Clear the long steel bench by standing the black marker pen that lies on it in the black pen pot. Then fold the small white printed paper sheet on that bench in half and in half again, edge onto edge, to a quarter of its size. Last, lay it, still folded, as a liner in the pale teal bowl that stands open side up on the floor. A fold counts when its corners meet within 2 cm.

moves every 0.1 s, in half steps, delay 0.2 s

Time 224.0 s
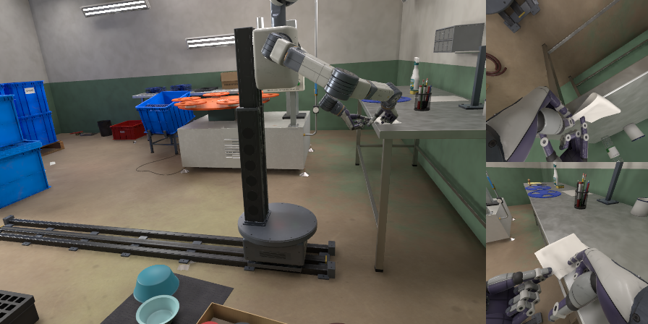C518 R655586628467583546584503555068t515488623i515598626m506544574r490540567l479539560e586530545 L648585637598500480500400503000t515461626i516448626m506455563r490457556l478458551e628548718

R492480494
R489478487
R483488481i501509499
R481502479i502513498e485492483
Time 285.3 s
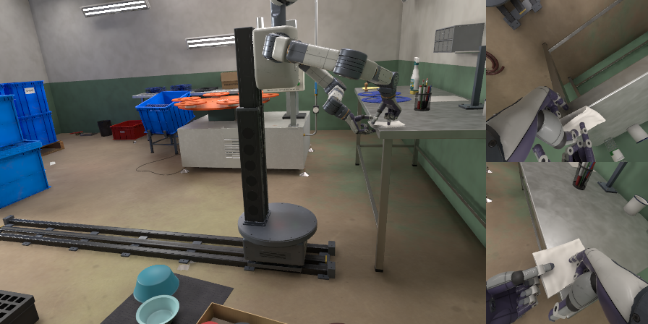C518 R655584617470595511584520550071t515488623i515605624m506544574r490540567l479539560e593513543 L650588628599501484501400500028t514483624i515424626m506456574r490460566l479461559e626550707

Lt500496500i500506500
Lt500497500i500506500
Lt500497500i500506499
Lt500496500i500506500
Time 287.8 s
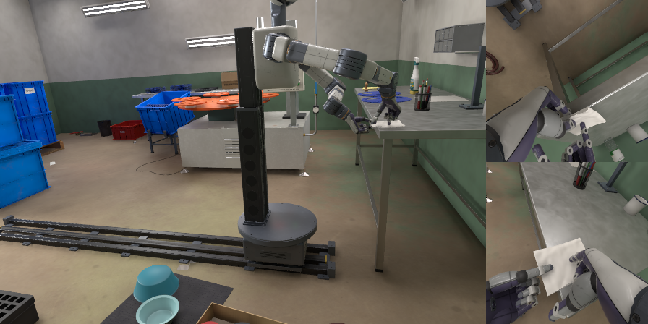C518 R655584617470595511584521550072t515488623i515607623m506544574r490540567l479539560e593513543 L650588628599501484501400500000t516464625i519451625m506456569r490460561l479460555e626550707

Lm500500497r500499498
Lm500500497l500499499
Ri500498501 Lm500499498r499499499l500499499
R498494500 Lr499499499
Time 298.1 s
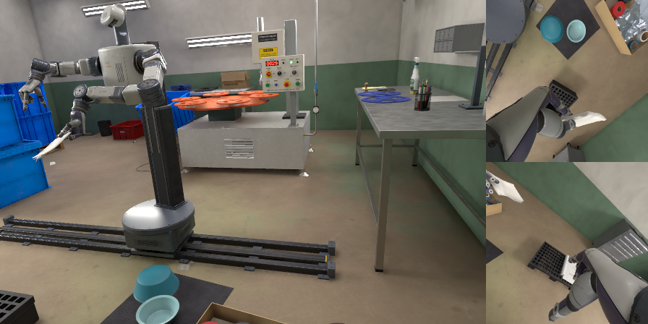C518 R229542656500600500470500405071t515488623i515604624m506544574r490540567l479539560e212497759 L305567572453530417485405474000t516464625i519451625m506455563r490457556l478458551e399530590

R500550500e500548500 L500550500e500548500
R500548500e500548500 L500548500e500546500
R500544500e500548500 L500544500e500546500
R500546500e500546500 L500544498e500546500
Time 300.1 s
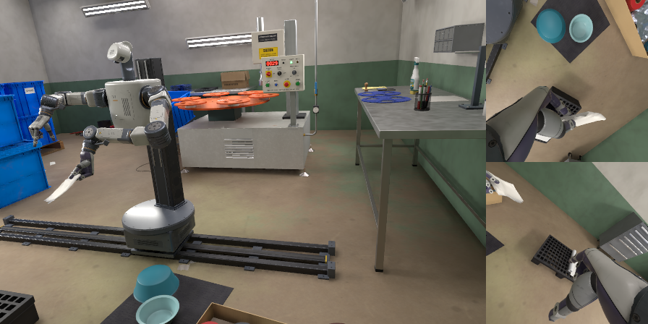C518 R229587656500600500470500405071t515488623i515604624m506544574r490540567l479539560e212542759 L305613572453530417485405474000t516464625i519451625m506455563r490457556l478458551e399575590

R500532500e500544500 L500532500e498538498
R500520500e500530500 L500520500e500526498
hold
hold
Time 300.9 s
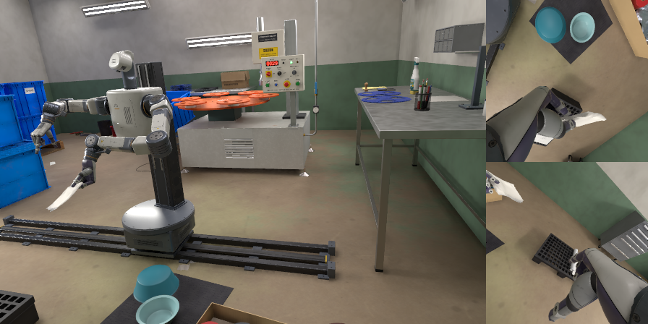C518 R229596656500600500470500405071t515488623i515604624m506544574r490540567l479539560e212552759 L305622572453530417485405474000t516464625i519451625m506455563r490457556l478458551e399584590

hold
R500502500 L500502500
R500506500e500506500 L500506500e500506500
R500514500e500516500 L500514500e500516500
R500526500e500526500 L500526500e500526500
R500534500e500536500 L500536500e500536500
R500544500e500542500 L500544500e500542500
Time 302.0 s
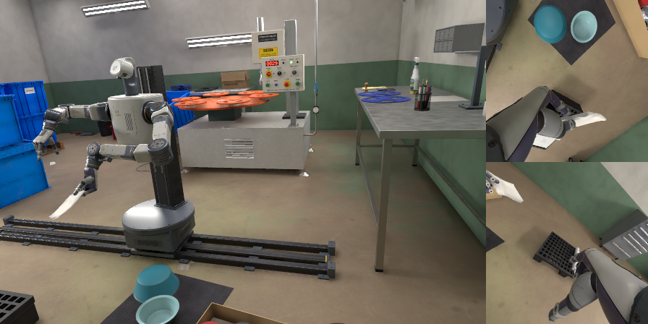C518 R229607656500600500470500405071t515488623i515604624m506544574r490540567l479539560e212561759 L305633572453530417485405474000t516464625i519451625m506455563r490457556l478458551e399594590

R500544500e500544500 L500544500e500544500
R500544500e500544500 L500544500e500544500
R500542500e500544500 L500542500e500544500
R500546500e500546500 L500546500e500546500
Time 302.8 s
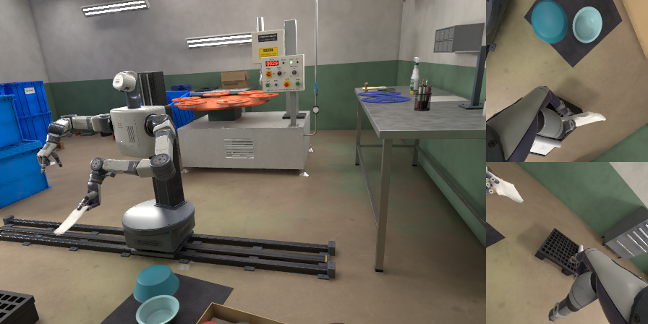C518 R229625656500600500470500405071t515488623i515604624m506544574r490540567l479539560e212578759 L305651572453530417485405474000t516464625i519451625m506455563r490457556l478458551e399611590

R500546500e500544500 L500544498e500544500
R500542500e500544500 L500542500e500544500
R500542500e500544500 L500542500e500542500
R500544500e500544500 L500544500e500544500
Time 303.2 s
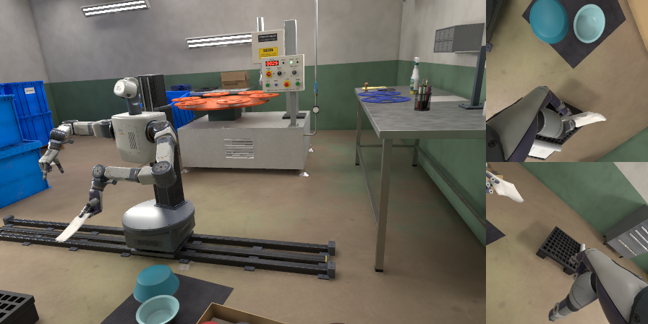C518 R229634656500600500470500405071t515488623i515604624m506544574r490540567l479539560e212587759 L305660572453530417485405474000t516464625i519451625m506455563r490457556l478458551e399620590

R500544500e500542500 L500544500e500544500
R500542498e500542500 L500542500e500544500
R500542500e500544500 L500544500e500544500
R500546500e500546500 L500544500e500544500
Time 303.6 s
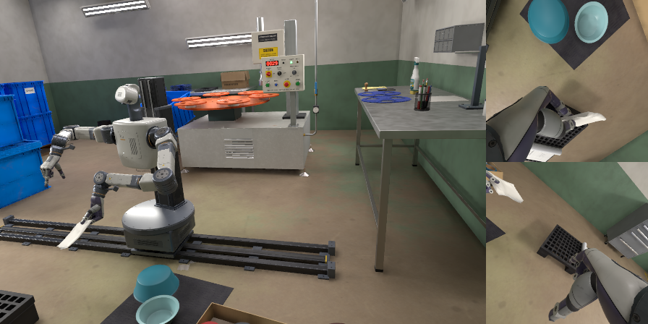C518 R229642656500600500470500405071t515488623i515604624m506544574r490540567l479539560e212596759 L305668572453530417485405474000t516464625i519451625m506455563r490457556l478458551e399629590

R500544500e500546500 L500544500e500544500
R500544500e500544500 L500542500e500544500
R500538500e500542500 L500538500e500542498
R500530500e500540500 L500530500e498536498
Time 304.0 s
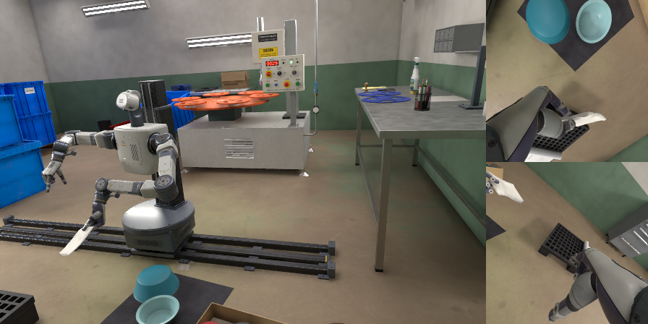C518 R229651656500600500470500405071t515488623i515604624m506544574r490540567l479539560e212604759 L305676572453530417485405474000t516464625i519451625m506455563r490457556l478458551e399637590

R500518500e500530500 L500520500e498524498
hold
hold
R500502500
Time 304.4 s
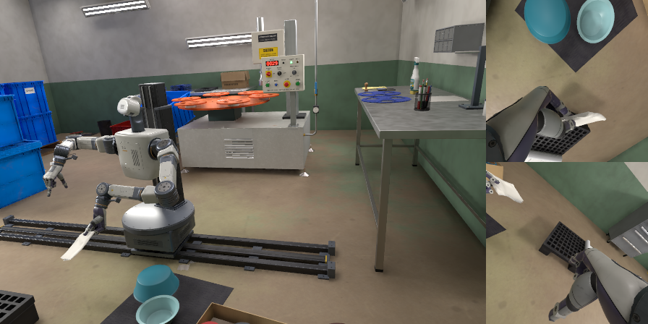C518 R229656656500600500470500405071t515488623i515604624m506544574r490540567l479539560e212612759 L305682572453530417485405474000t516464625i519451625m506455563r490457556l478458551e399644590

hold
hold
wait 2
L512508499
L528518495
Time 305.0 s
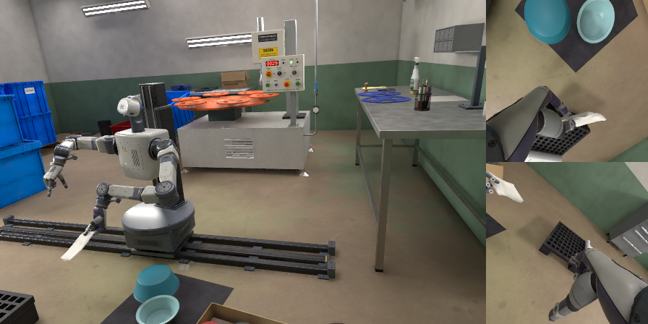C518 R229656656500600500470500405071t515488623i515604624m506544574r490540567l479539560e212612759 L305682572453530417485405474000t516464625i519451625m506455563r490457556l478458551e399645590

L555534491
L573546486500498500500
L587556482
L595560481
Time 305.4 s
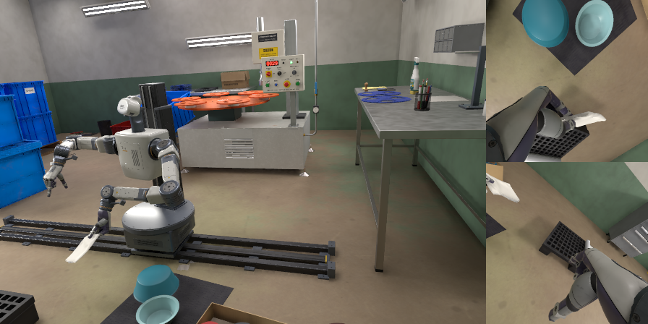C518 R229656656500600500470500405071t515488623i515604624m506544574r490540567l479539560e212612759 L312686571453530417485405474000t516464625i519451625m506455563r490457556l478458551e405645591

L599562481
L599562481500498500500
L599562481
L597562481
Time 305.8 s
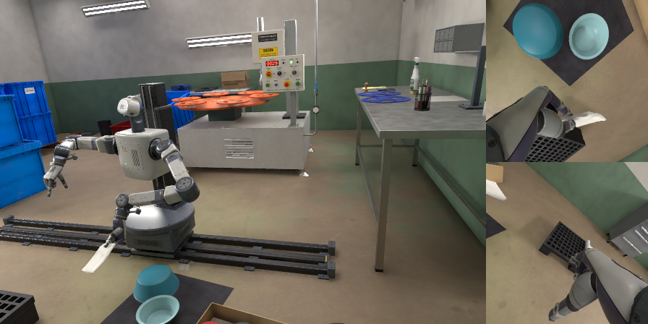C518 R229656656500600500470500405071t515488623i515604624m506544574r490540567l479539560e212612759 L330698567454530416486405474000t516464625i519451625m506455563r490457556l478458551e422644597

L599562481
L597560483500498500500
L599562483
L597562483
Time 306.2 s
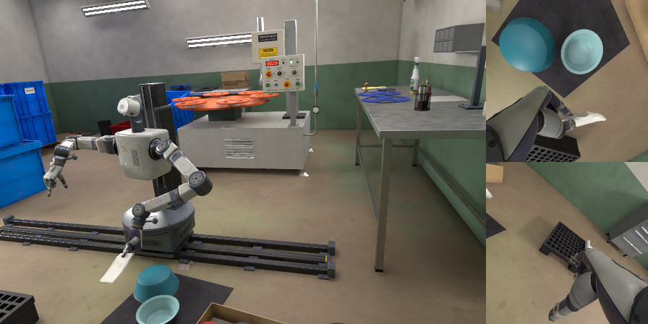C518 R229656656500600500470500405071t515488623i515604624m506544574r490540567l479539560e212612759 L350710563455530416486405474000t516464625i519451625m506455563r490457556l478458551e437640605

L599562481500498498500
L595562481
L589566482
L575572486
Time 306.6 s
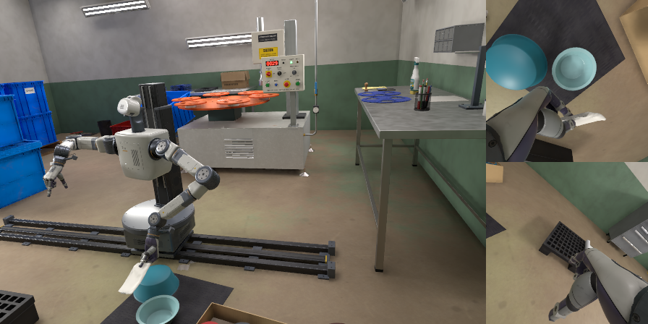C518 R229656656500600500470500405071t515488623i515604624m506544574r490540567l479539560e212612759 L369722560456530415486405474000t516464625i519451625m506455563r490457556l478458551e446636611

L553582491
L528586495
L512572499
L504550500
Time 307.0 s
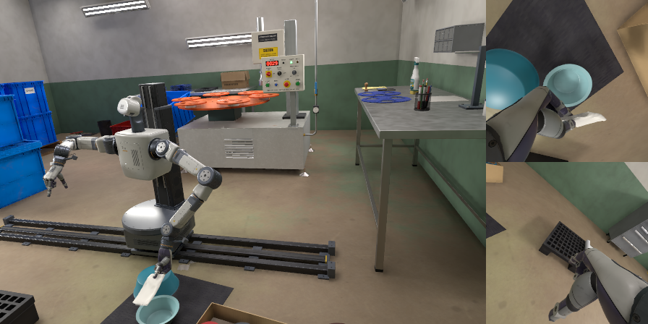C518 R229656656500600500470500405071t515488623i515604624m506544574r490540567l479539560e212612759 L382736557456530415486405474000t516464625i519451625m506455563r490457556l478458551e448638614

L500526500
hold
hold
hold
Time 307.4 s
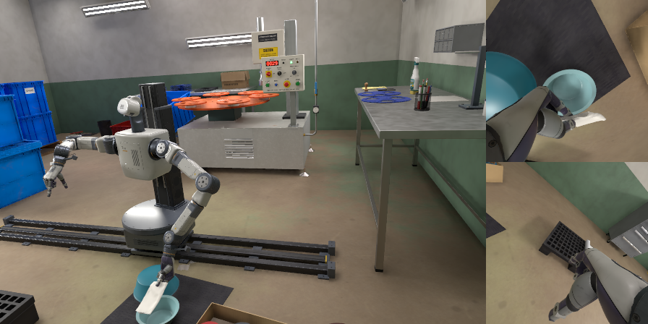C518 R229656656500600500470500405071t515488623i515604624m506544574r490540567l479539560e212612759 L383746557456530415486405474000t516464625i519451625m506455563r490457556l478458551e445645614

hold
hold
L502498500
hold
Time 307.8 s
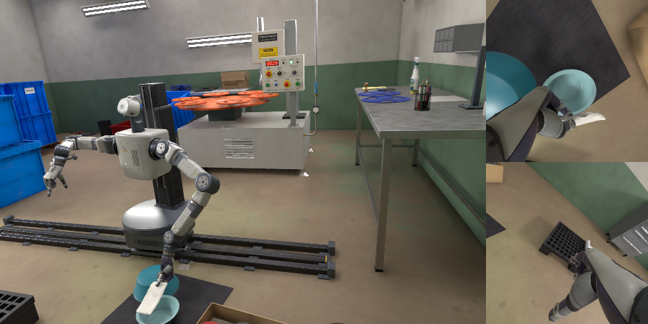C518 R229656656500600500470500405071t515488623i515604624m506544574r490540567l479539560e212612759 L383745557457530415486405473000t516464625i519451625m506455563r490457556l478458551e444645614

hold
hold
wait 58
L500510500500500502500
L500522502502500506500
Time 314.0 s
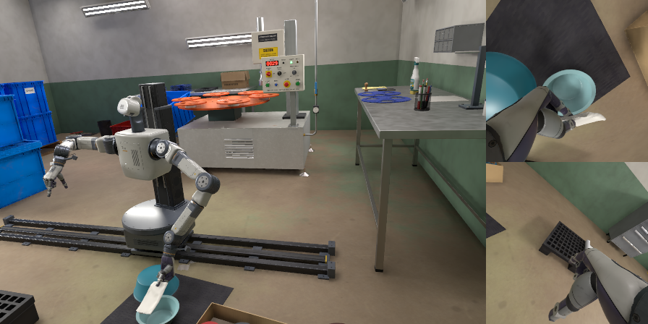C518 R229656656500600500470500405071t515488623i515604624m506544574r490540567l479539560e212612759 L383745557457530415486405473000t516464625i519451625m506455563r490457556l478458551e445645614

L500538504504500508500
L500548504505500512500
L498554504507500512500
L500554506507500512500
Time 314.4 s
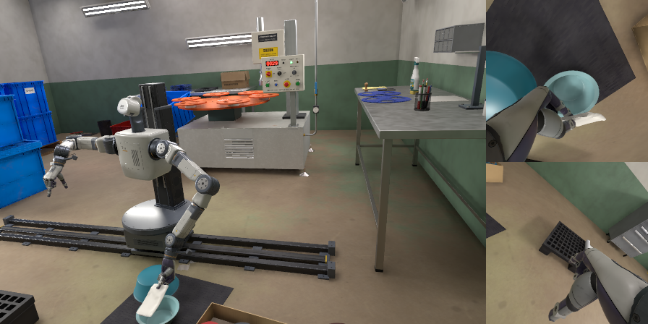C518 R229656656500600500470500405071t515488623i515604624m506544574r490540567l479539560e212612759 L383750558455530416490405472000t516464625i519451625m506455563r490457556l478458551e444647615

L500546504
L502540504504500504500
L500532502
L500526500
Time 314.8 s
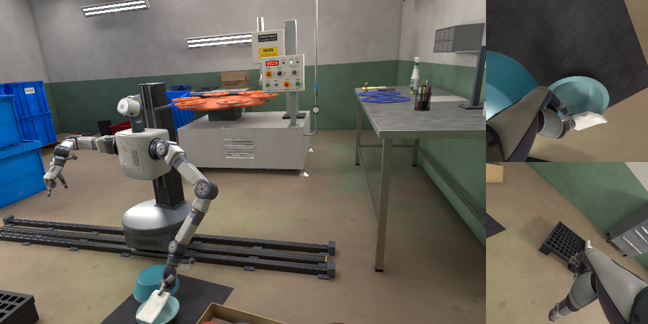C518 R229656656500600500470500405071t515488623i515604624m506544574r490540567l479539560e212612759 L383760558453530417496405469000t516464625i519451625m506455563r490457556l478458551e441655618

L500518502
hold
hold
L500500498
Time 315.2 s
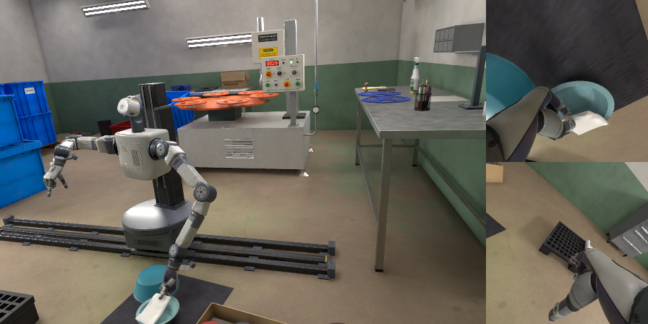C518 R229656656500600500470500405071t515488623i515604624m506544574r490540567l479539560e212612759 L383765559453530417497405468000t516464625i519451625m506455563r490457556l478458551e439659619

hold
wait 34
Lt500488496i500512495m500500501r500500501l500500501
Lt499499498i498498499m500501505r500502503l501502503
Lt500510499i497482501m500502508r500502505l501503505
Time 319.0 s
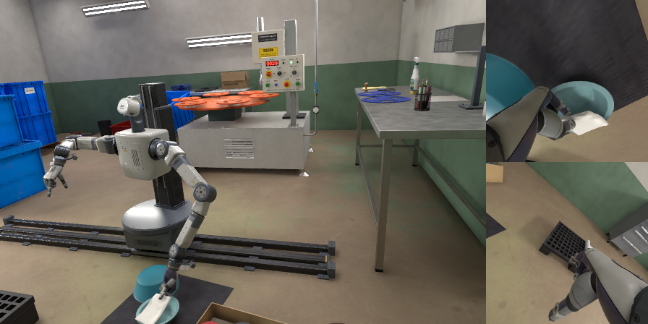C518 R229656656500600500470500405071t515488623i515604624m506544574r490540567l479539560e212612759 L383765558453530417497405468000t516464625i519451625m506455563r490457556l478458551e439659619

Lt500513500i498478501m500500507r500502508l501502507
Lt500514500i498480500l500501506
Lt500507500i499491499m500499503r500500504
Li500498499r500500502
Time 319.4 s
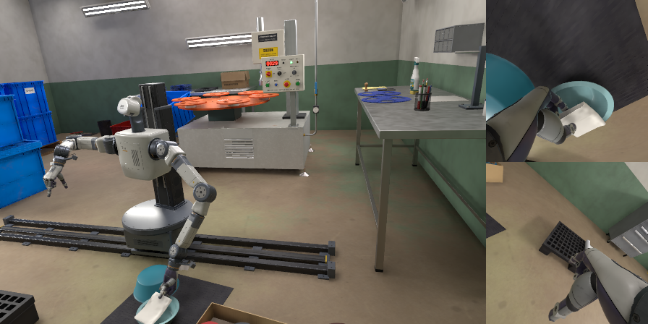C518 R229656656500600500470500405071t515488623i515604624m506544574r490540567l479539560e212612759 L383765559453530417497405468014t515473624i515433626m506456570r490460563l479461557e439659619

hold
Lm500500501
Lm500501501
hold
L500500502m500501501
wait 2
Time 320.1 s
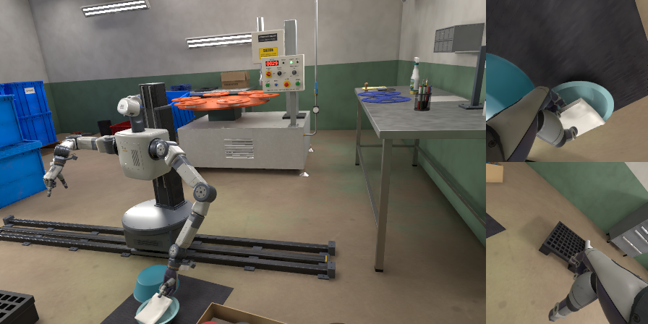C518 R229656656500600500470500405071t515488623i515604624m506544574r490540567l479539560e212612759 L383765558453530417497405468020t515478624i515429625m506456573r490460566l479461559e439659619

L500498500502500498500
L500498502506500494500
L500498502515502489500
L502500504523506483500
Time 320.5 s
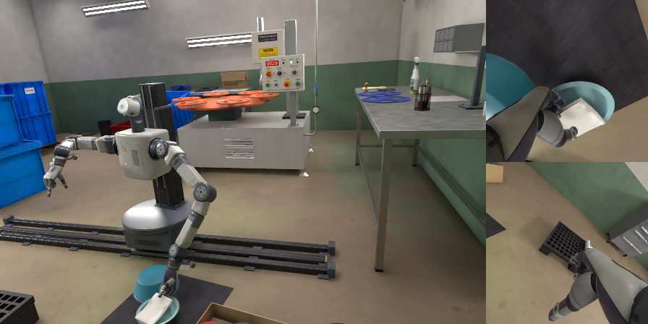C518 R229656656500600500470500405071t515488623i515604624m506544574r490540567l479539560e212612759 L383764559453531417496406467020t515478624i515429625m506457574r490460566l479461559e439659619

L506498502529506477500e454438418
L506498504531506474500
L506498508531504474500e430438422
L509498510531504472500e421442430
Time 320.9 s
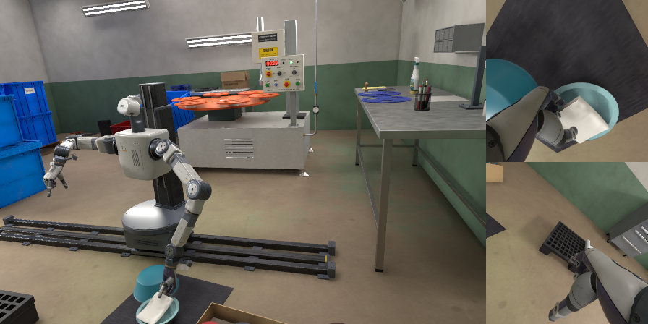C518 R229656656500600500470500405071t515488623i515604624m506544574r490540567l479539560e212612759 L383765560456548425484413454020t515478624i515429625m506457574r490460566l479461559e434650608

L511496515531502472500e423450442
L509490514531502474500e438460457
L507476514527500479500e473466477
L503460514523500483500e506468492
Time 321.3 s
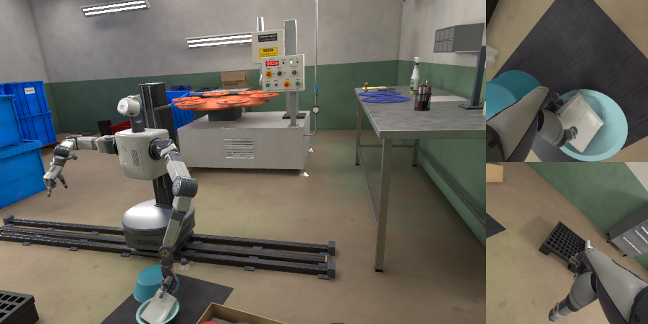C518 R229656656500600500470500405071t515488623i515604624m506544574r490540567l479539560e212612759 L385765563465570438468428438020t515478624i515429625m506457574r490460566l479461559e420640594

L498446506515500489500e532472506
L494438494508500494500e543476512
L493444488504500498500e547482518
L493456488e533492514
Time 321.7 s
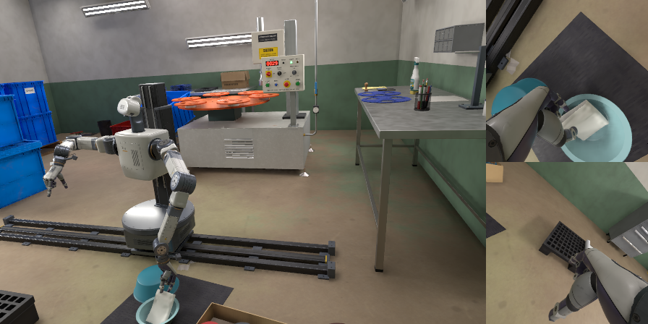C518 R229656656500600500470500405071t515488623i515604624m506544574r490540567l479539560e212612759 L386757565472581448462441429020t515478624i515429625m506457574r490460566l479461559e419633592

L494474492e521498511
hold
L500498498
hold
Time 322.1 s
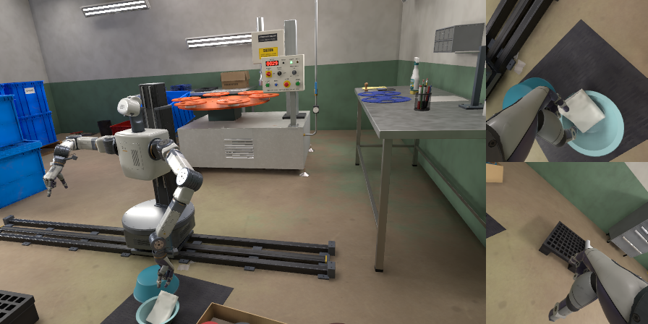C518 R229656656500600500470500405071t515488623i515604624m506544574r490540567l479539560e212612759 L385749563472581449461442428020t515478624i515429625m506457574r490460566l479461559e427631595

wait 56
L498512494e494514500
L495524486e490526501
L493540478e478538499
L493550474
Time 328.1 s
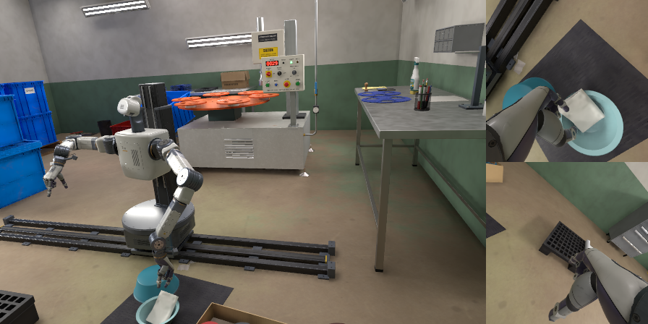C518 R229656656500600500470500405071t515488623i515604624m506544574r490540567l479539560e212612759 L385750563473581449461442429020t515478624i515429625m506457574r490460566l479461559e427631595

L493554476
L493550482
L493546488
L495542490
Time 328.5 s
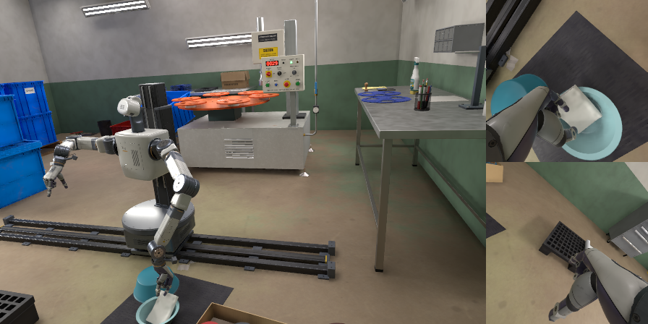C518 R229656656500600500470500405071t515488623i515604624m506544574r490540567l479539560e212612759 L384759558473581449461442428020t515478624i515429625m506457574r490460566l479461559e421639594

L494536492
L495534490
L493532490
L495530490
